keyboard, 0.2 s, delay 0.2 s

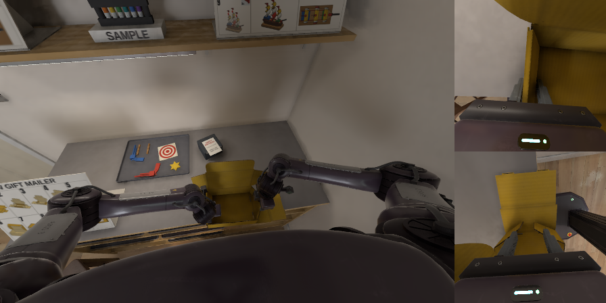R 155 707 216, 0 100 0, 11 0 -99, 54. L -85 758 189, -2 97 25, 100 0 9, 26. Base. Head -9 54. Camera 1587, 0 82 58, 100 0 0

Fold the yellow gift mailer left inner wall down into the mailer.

R> a7 r16 e1 j3 z6 L> x1
